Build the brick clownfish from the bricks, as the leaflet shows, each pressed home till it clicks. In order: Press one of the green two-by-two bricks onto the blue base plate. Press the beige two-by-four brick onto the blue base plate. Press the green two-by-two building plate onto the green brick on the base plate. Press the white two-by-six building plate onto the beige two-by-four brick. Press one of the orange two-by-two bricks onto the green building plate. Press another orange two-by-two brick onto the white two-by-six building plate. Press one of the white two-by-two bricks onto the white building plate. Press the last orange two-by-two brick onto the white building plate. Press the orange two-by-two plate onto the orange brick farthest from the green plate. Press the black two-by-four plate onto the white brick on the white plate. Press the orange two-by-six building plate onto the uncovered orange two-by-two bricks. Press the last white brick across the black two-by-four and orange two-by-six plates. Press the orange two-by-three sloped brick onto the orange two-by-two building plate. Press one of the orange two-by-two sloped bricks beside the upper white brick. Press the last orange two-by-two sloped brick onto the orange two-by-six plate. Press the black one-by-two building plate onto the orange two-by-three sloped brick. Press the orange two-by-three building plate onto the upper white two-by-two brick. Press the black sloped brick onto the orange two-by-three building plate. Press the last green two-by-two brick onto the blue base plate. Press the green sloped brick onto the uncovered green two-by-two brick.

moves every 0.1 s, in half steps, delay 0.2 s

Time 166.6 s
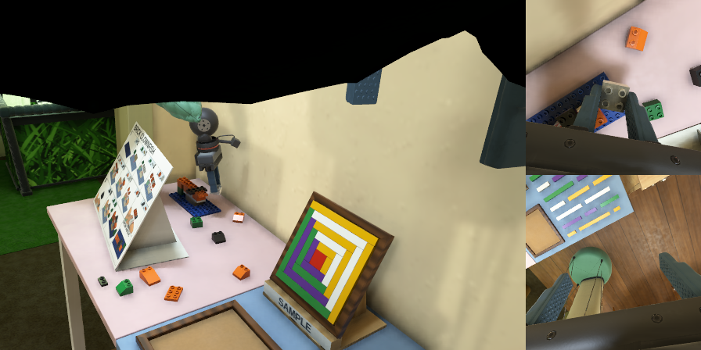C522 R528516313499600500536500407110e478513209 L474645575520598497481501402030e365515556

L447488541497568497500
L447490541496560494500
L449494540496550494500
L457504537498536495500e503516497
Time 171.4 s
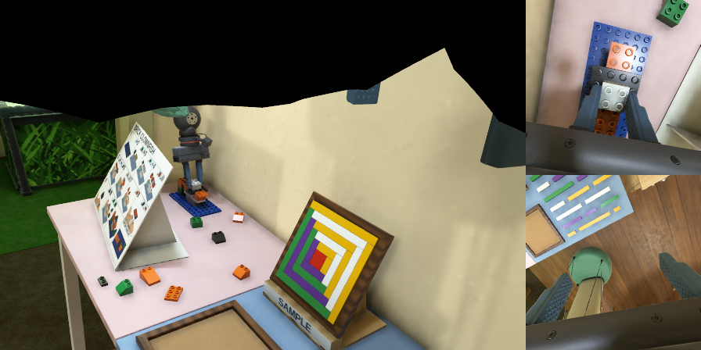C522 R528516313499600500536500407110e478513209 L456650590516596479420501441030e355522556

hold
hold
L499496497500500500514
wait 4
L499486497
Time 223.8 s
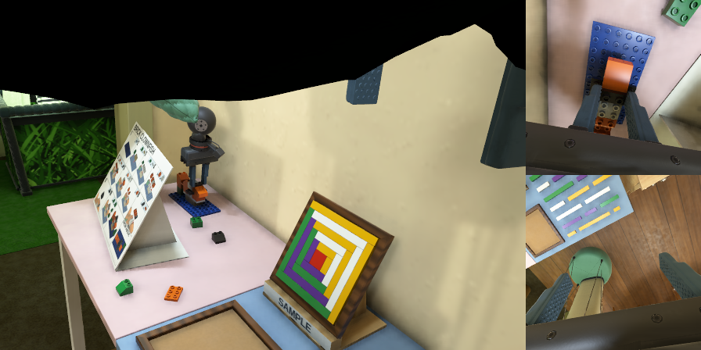C522 R528516313499600500536500407110e478513209 L459647584496600507419501441031e361519555

L498500499
hold
hold
hold
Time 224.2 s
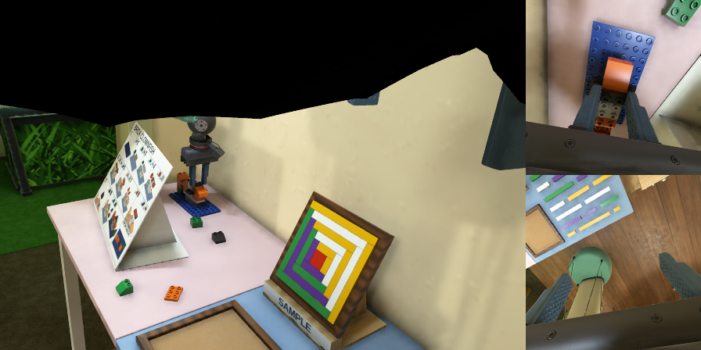C522 R529516313499600500536500407110e478513209 L460647585496600507419501441031e361519555

L499496497
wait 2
L496496499
L496496499500500500515
L496496499500500500514
hold
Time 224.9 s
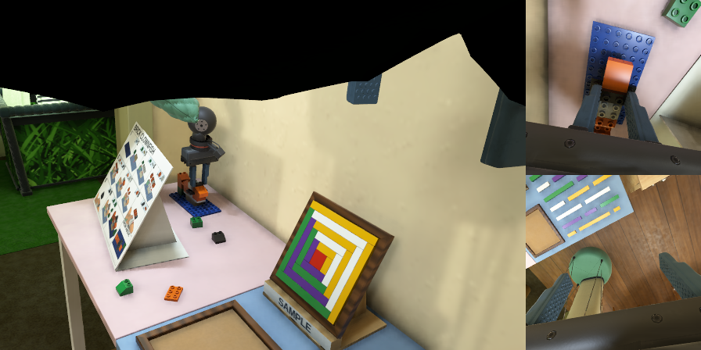C522 R529516313499600500536500407110e478513209 L460647584496600507419501441031e361519556

hold
L499496497500500500503
L499486497
L500474496
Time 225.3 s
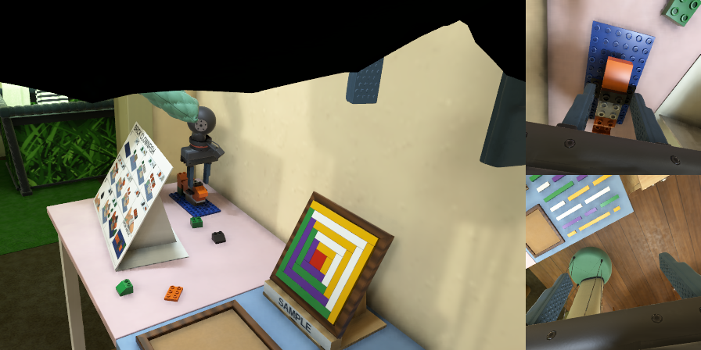C522 R528516313499600500536500407110e478513209 L459647585496600507419501441045e361519556

L503466475500504500500
L511466446498508499500
L520478413498516499500
L525494394497524501500e532502496
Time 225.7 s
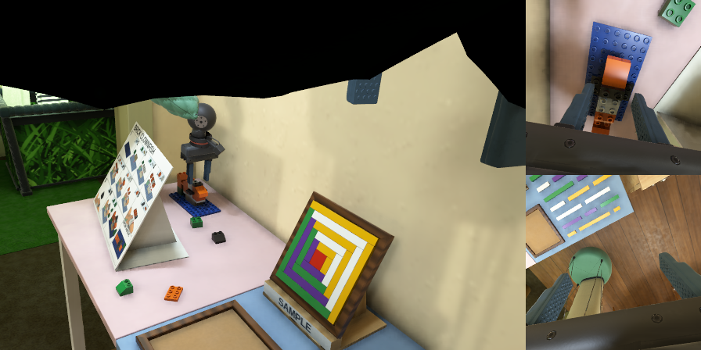C522 R529516313499600500536500407110e478513209 L460643583496600507419501442048e359517556

L529506385496530500500e543506494
L532510382494534500500e549512492
L531510381494538500500e547514491
L528508382494538498500e549516490
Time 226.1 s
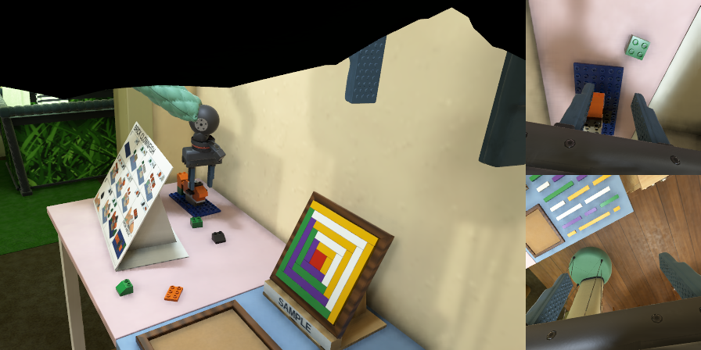C522 R528516313499600500536500407110e478513209 L465641564497600506411500455048e361516556

L527506384496538499500e548516489
L525508383496538499500e555520486
L525510383494536498500e558518485
L526510381494534498500e563518482
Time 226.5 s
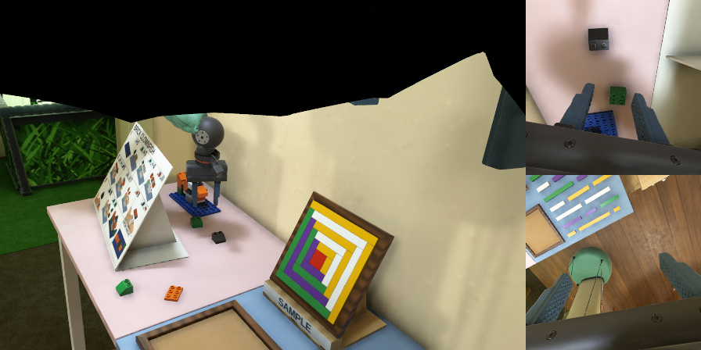C522 R529516313499600500536500407110e478513209 L471644540499600503402500480048e368518555

L528510382496528499500e569522478
L529512380498522499500e572524475
L526512381498514499500e574526472
L521512383498508499500e573532469
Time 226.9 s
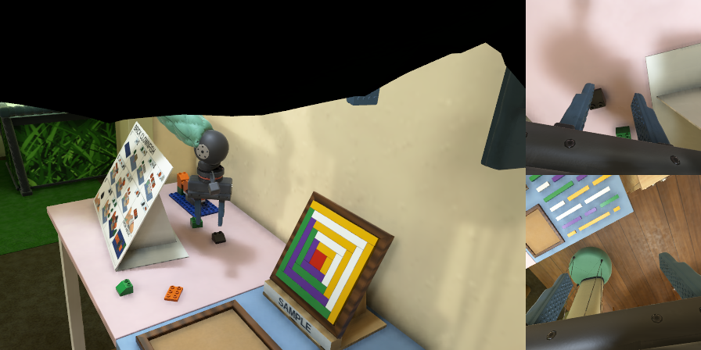C522 R529516312499600500536500407110e478513209 L478646516501600500400500504048e379521552

L502508387e558526474
L478506390e543524479
L447504401e518522488
L424508409e503524493
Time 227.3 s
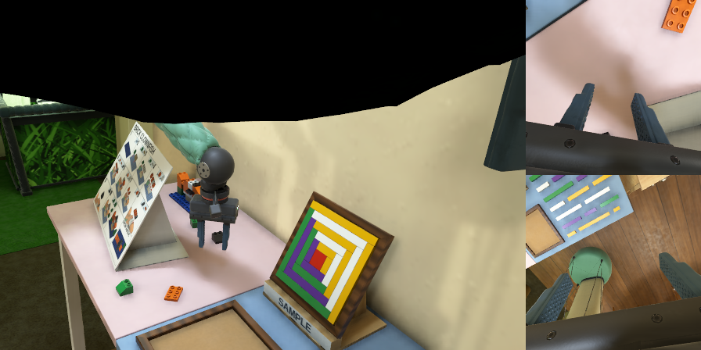C522 R529516312499600500536500407110e478513209 L482649491501600499401501511048e391526547

L419518429e495524496
L431526442e501528492
L452530464e506528490
L475530481
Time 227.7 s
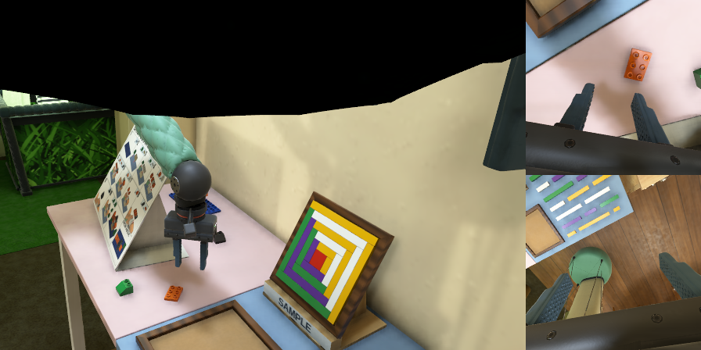C522 R528516312499600500536500407110e478512209 L469651473501600499401501511048e391529546

L493518497
hold
hold
hold
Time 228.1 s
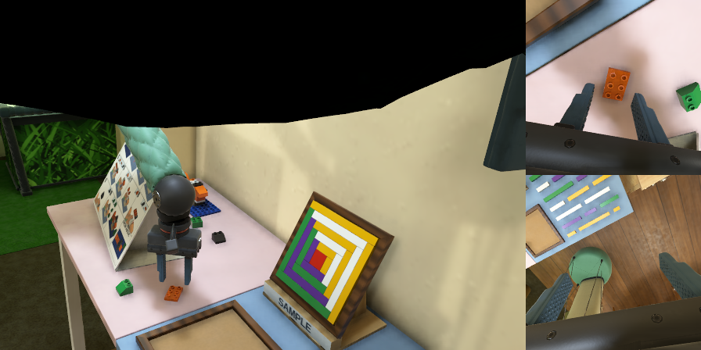C522 R529516312499600500536500407110e478513209 L463657468501600499401501511048e391534545

hold
hold
L497500503
hold
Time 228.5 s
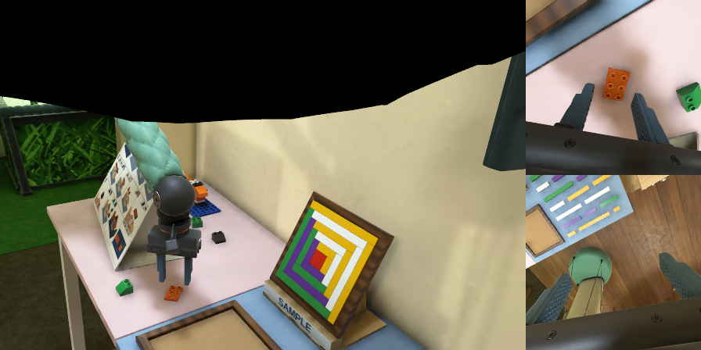C522 R529516312499600500536500407110e478513209 L463657468501600499401501511048e391534545

hold
L497498503
hold
hold
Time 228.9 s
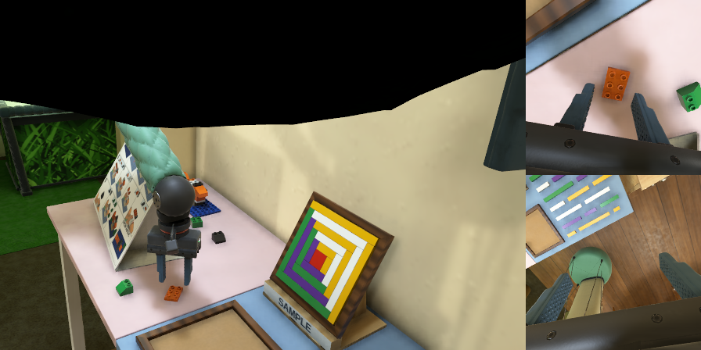C522 R529516312499600500536500407110e478513209 L463658468501600499401501511048e391534545

L496508499
L494520498
L494530500
L494534500
